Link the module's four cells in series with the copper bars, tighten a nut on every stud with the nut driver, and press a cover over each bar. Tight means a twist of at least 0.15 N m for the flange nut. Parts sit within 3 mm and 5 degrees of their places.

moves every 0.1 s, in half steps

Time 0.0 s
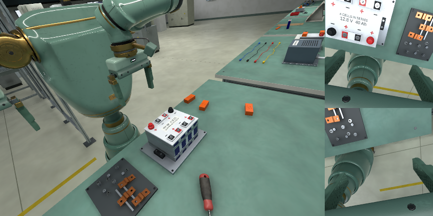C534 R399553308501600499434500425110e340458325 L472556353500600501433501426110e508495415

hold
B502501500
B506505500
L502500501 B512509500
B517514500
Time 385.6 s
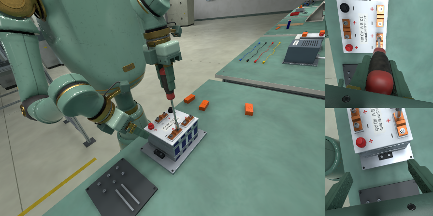C534 R468579338535586538574499433094e387554351 L497552352505600495567493426030e527465410

L503498500494390505500
L500500500494390505500
L501498498494390505500
L504498498494390505500
L503498500494390505500
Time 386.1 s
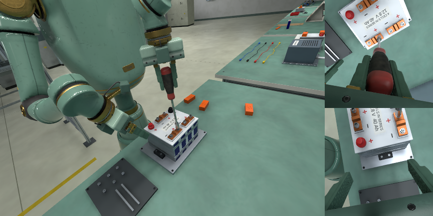C534 R468579338535586538574499433094e387554351 L498552351505600495599496517030e528467411

L502498501494390505500
L500498503494390505500
L503498502494392505500
L504500505493390507500
L504500505493390507500
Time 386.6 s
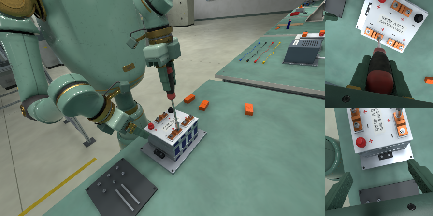C534 R468579338535586538574499433094e387554351 L499552351506600494540503591030e531471412

L499498504494390505500
L497498505494390505500e503508502
L498500503494390505500
L498500503494394505500
L500498503495408507500
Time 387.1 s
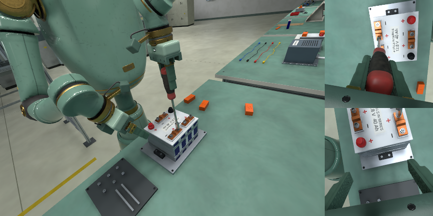C534 R468579338535586538574499433094e387554351 L499552352507600494446509584030e532474413

L499500502497428505500
L500498500498458503500
hold
L499498502500498500500
hold
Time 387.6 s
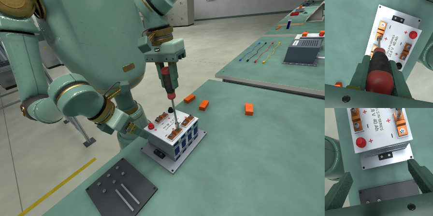C534 R468579338535586538574499433094e387554351 L499552352506600495421508561030e533476414

L500500500
hold
L499502502
L499502502
L499504502
L500504500
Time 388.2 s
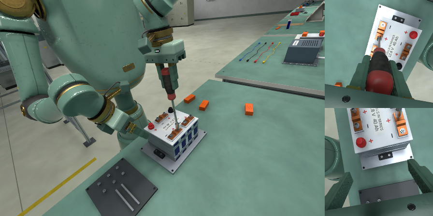C534 R468579338535586538574499433094e387554351 L499552352506600495421508561030e533477413

L503504500
hold
L504502498
L503502500498508499500
L504502498500520497500
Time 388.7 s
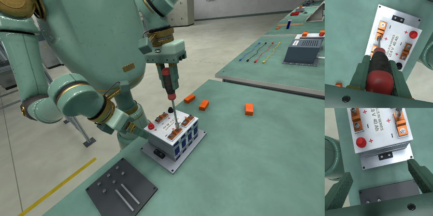C534 R468579338535586538574499433094e387554351 L499552352506600495422508562030e533477414

L502502497501534496500
L502502497502544497500
L503500500501554496500
L503500500501566496500
L502500497503586495500
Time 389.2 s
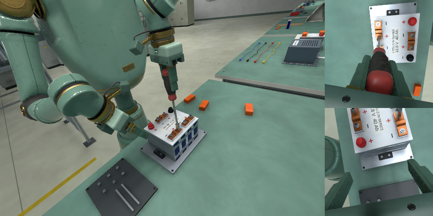C534 R468579338535586538574499433094e387554351 L499553352505600494456507589030e532475413

L499500494506602492500
L498500496506612492500
L497500500503614492500
L497500498505612493500
L498502499505612493500
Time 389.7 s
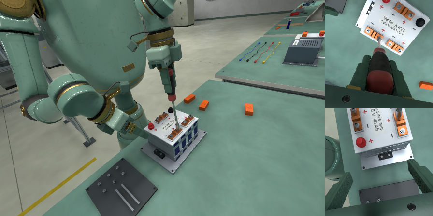C534 R468579338535586538574499433094e387554351 L499553351505600494549502587030e530471411

L498502499505614493500
L497502500505614493500
L494502498506614492500
L495502497507614493500
L498502499506612495500
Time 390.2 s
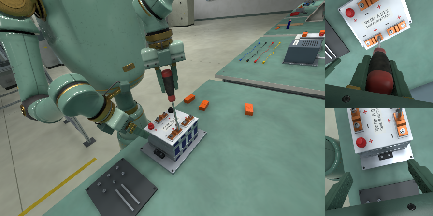C534 R468579338535586538574499433094e387554351 L498553351506600495600495502030e528468410

L497502500506612495500
L496502502505614493500
L497504505505616493500
L499502502506614495500
L499502502506614495500
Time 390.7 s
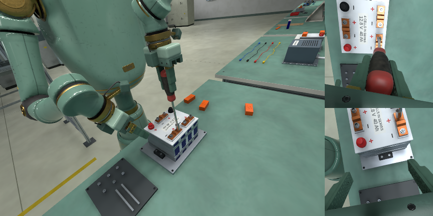C534 R468579338535586538574499433094e387554351 L497553352506600495554493416030e527465409

L499502502506614495500
L497504505505610493500
L498502503503584495500
L499502502502558497500
L498498499500492500500
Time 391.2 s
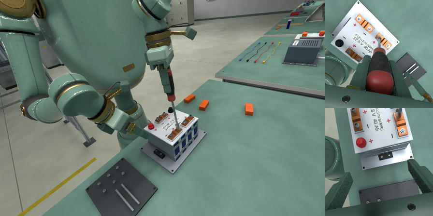C534 R468579338535586538574499433094e387554351 L497553352506600495476497403030e526463409

hold
hold
hold
hold
hold
L500500500
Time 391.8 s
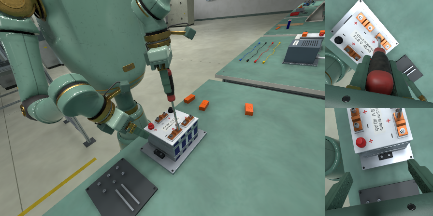C534 R468579338535586538574499433094e387554351 L497553352506600496488497401030e526464409

L500502500500506500500
L502504501500514500500
L502504501500518500500
L502504501500520500500
L500504500501520498500
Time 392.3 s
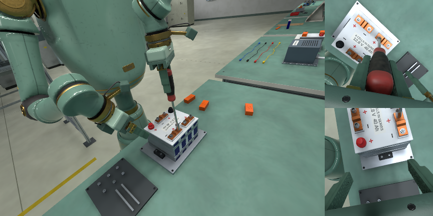C534 R468579338535586538574499433094e387554351 L497553352506600496475497403030e526464409

L500504500501522498500
L500504500501522498500
L498498499500494500500
hold
hold
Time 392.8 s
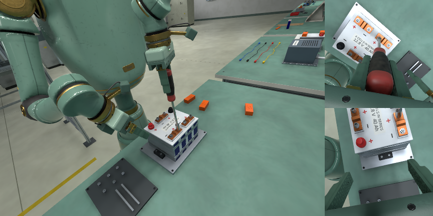C534 R468579338535586538574499433094e387554351 L497553352506600496473498404030e525464409

hold
hold
L502490501499494502500
L500482500499488502500
L498480503497490500500
L499482504497494500500
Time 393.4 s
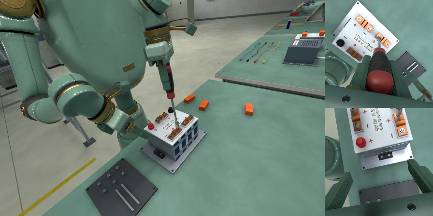C534 R468579338535586538574499433094e387554351 L497550352506600495479496402030e526462410

L501486506496476502500
L502494501498452503500
L504500501497428505500
L500500503495412504500
L507498505494402505500
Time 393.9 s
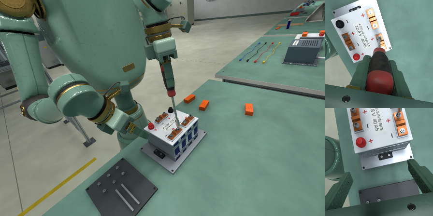C534 R468579338535586538574499433094e387554351 L498549353506600495534493406030e527462411

L509498509494402505500
L510500510494400505500
L511500512494402505500
L515500510495402507500
L515498510495402507500
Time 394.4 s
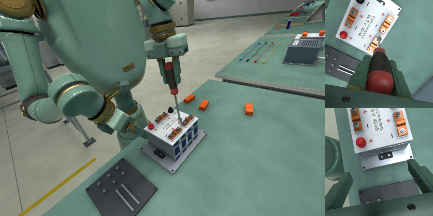C534 R468579338535586538574499433094e387554351 L501550355505600495595494469030e531463414

L514498512494400505500
L512498514494402505500
L511498515494402505500
L514498512495402507500
L510500510495402507500
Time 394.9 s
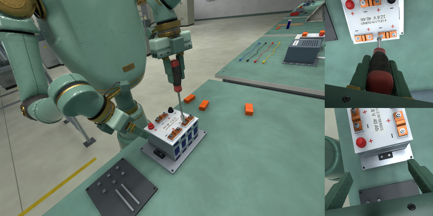C534 R468579338535586538574499433094e387554351 L504549358505600493584499554030e535466418

L509500509495400507500
L503500510495400504500
L500502507495402504500
L500502507494402505500
L502504504495404507500
